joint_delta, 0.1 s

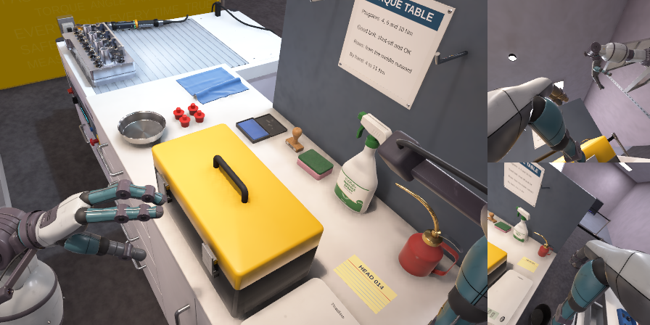R joints 153 16 -64 97 -95 114 -101, 592 99 421, 0 0 -100, 100 0 0, 119, tips 21 -13 152, 30 130 154, 6 130 155. L joints 33 30 76 137 114 -69 -17, 382 467 247, 83 -46 -31, -27 16 -95, 118, tips 21 11 153, 30 -127 155, 6 -128 155. Torso joints 330. Camera 310 100 736, 43 60 -68, 84 -54 6

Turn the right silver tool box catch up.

L499508513499511496509501t500503500i500497499m500497500
